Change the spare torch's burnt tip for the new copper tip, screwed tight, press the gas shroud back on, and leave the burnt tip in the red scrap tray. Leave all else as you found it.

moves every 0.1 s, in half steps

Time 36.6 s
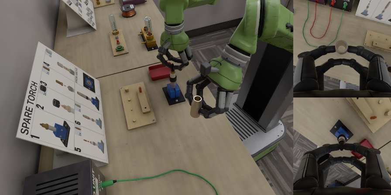C548 R507624397500600500411500547005t518489630i518510631m482506629r482494629e556575455 L518611336452583472450501587020t519517631i518480631m482495631r482505631e609593387

R501498503500484500500 Li505512495
Li505512495
R502498501 Li505512495
Rt500506497i500489494m500492496r500508496 Li505512495
R502498501500502500500t500502499i500496498m500497499r500503499 Li505512494
R504498502500508500500t500499500i500501500m500501500r500499500 Li505512494
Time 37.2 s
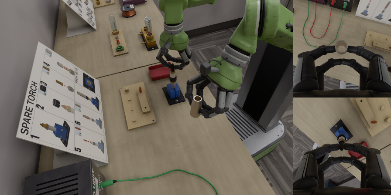C548 R506624397500600501408500540005t518489631i518510631m482506629r482494629e556575455 L518611336452583472450501587020t519517631i518480631m482495631r482505631e609593387

R505498498500526500500t500499500 Li505512495
R508500497500550500500t500498500i500502500m500502500r500498500 Li505512495
R512500494500580500500t500498500i500502500m500502500r500498500 Li505512495
R511498490499604502500t500495500i500505500m500507500r500493500 Li505512494
R511498485499616502500i500504500m500507501r500493501 Li505512494
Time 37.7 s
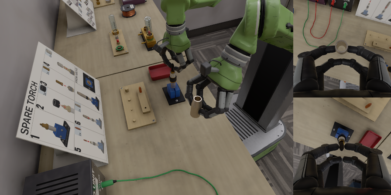C548 R508624396500600500445500583013t518485631i518514631m482510629r482490630e556578454 L518611336452583472450501587020t519517631i518480631m482495631r482505631e609593387

R508498484500618500500t500499500m500506501r500494501 Li505512494
R503500484500618500500 Li505512495
R500500482500620500500 Li505512495
R496500485500620500500e489508481 Li505512495
R493498486500618500500m500501500e489498486 Li505512494
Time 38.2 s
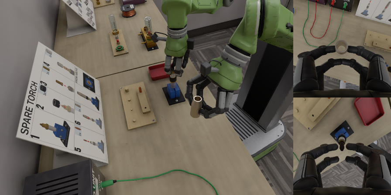C548 R509624391500600501548499588017t518484631i518517631m482515630r482484630e554583449 L518611336452583472450501587020t519517631i518480631m482495631r482505631e609593387

R489498490499620502500e487500485 Li505512494e498500499
R486498493499620502500e486502487 Li505512494e498498499
R482498496499618502500 Li505512495
R483498499500620500500e486500491 Li506512495
R483498503500620500500e488494497 Li506512495
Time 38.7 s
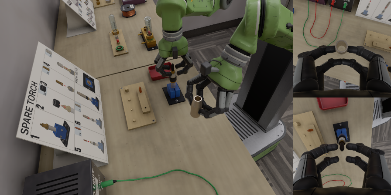C548 R505624388500600501600500509017t518484631i518517631m482516630r482484630e551583446 L519611336452583472450501587020t519517631i518480631m482495631r482505631e609593387

R483498507500620500500e491496500 Li506512494
R485500513499618502500e490506502 Li506512494e498500499
R488498516499618502500e494504504 Li506512494
R491498518500618500500e497500507 Li506512495
R495498520500620500500e496500509 Li506512495
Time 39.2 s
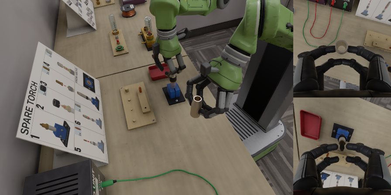C548 R500624391500600500544500410017t518484631i518517631m482516630r482484630e549583447 L518611336452583472450501587020t519517631i518480631m482495631r482505631e609592388

R499500521500620500500e499504511 Li506512495
R501498521500620500500e501504512 Lt499492495i506512494
R507498519500620500500e507498512 Li506512494e498500499
R509498518500618500500e509498513 Li506512495
R514500518500618500500 Lt500492496i506512495
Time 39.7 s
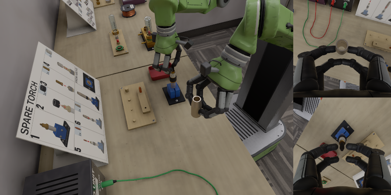C548 R501624396500600500441500420017t518484631i518517631m482516630r482484630e551583450 L518611336452583472450501587020t518517631i518480631m482495631r482505631e609592388

R515498514500614500500 Li506512495
R515500510500594500500 Li506512495
R511498505500568500500 Li506512495
R507500503502538501500 Li506512495
R504498502500516500500 Li506512495
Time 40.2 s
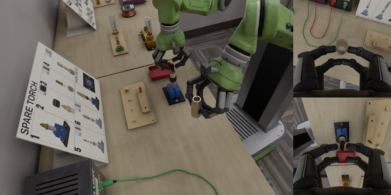C548 R504624398500600500402500481017t518484631i518517631m482516630r482484630e552588451 L518611336452583472450501587020t518517631i518480631m482495631r482505631e609592388

R504498502500506500500 Li506512495
Li506512495
Li506512495
Li506512495
Rt500503499i500497499m500498500r500503500 Li506512495
R501500503500498500500t500505499i500494499m500495500r500505500 Li505512495
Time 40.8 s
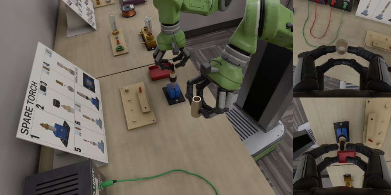C548 R504624398500600500401500484016t518485631i518516631m482516630r482485630e552588451 L518611336452583472450501587020t518517631i518480631m482495631r482505631e609592388

R501500503500496500500t500505500i500495500 Li505512495
Ri500495500m500495500r500505500 Li505512495
Rt500498500i500501500m500495500r500505500 Li505512495
R502498501498498499500i500501500m500495500r500505500 Li505512495
Rm500495500r500505500 Li505512495
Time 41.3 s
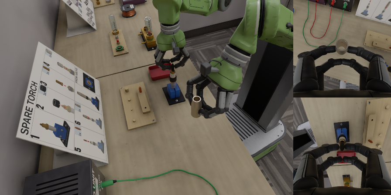C548 R504624398501600500402500481011t518487630i518513631m482508631r482493631e552588452 L518611336452583472450501587020t518517631i518480631m482495631r482505631e609592388

R501498503499498502500t500501500i500498500m500499500r500501500 Li505512495
R501498503499494502500t500505498i500493497m500496497r500505497 Li505512495
R497498501500476500500t500508497i500489494m500491494r500509494 Li505512495
R494498499500452500500t500508495i500487492m500488492r500512492 Li505512495
R491498496500420500500t500507496m500489493 Li505512495
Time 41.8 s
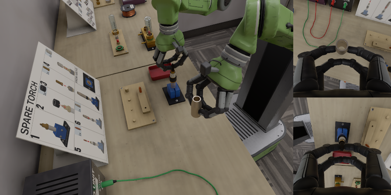C548 R503624397500600500410500457005t518490630i518511630m482506630r482495630e552587451 L518611336452583472450501587020t518517631i518480631m482495631r482505631e609592388

R488498492500396500500t500508496i500487493 Li505512495
R490498489500384500500 Li505512495
R493498486499382502500t500507496 Li505512495
R497498483499380502500 Li505512495
R500498482500380500500 Li505512495
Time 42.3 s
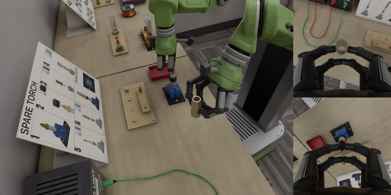C548 R500624394500600500483500401005t518490630i518511630m482506630r482495630e550582449 L518611336452583472450501587020t518517631i518480631m482495631r482505631e610592388

R506498483500382500500 Li505512495
R510498485500382500500 Li505512495
R513498486500382500500 Li505512495
R516498490499380502500 Li505512495
R519498493499380502500 Li505512495
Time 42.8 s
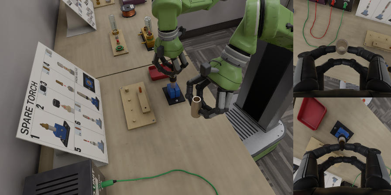C548 R502624389500600500586500448005t518490630i518511631m482506630r482495630e551576447 L518611336452583472450501587020t518517631i518480631m482495631r482505631e610592388

R520498496500382500500 Li505512495
R522498500500382500500 Li504512495
R521498503500382500500 Li504512495
R520498509500382500500e512498508 Li504512495
R518498513500380500500e511506510 Li504512495
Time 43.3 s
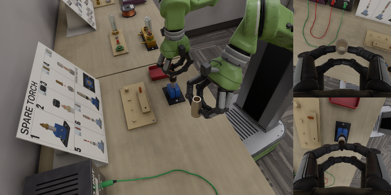C548 R507624389500600500591500542005t518489630i518510631m482506630r482495630e554573449 L518611336452583472450501587020t518517631i518480631m482495631r482505631e610592388

R515498516500382500500e510504511 Li504512495
R513498519500382500500e507508512 Li504512495
R508498520500382500500e507510512 Li504512495
R505498522500380500500e506508512 Li504512495
R500498522500380500500e503506512 Li504512495
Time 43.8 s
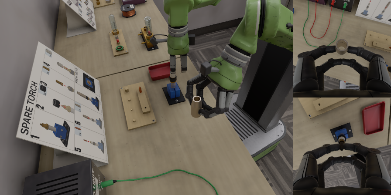C548 R509624393500600500494500600005t518489630i518510631m482506630r482495630e557575453 L519611336452583472450501587020t518517631i518480631m482495631r482505631e609593388

R497498521500382500500e500506509 Li504512495
R493498519500382500500e498504508 Li504512495
R490498517500384500500e497500505 Li504512495
R490498513500402500500e493496501 Li504512495
R491498509500426500500e494492499 Li504512495
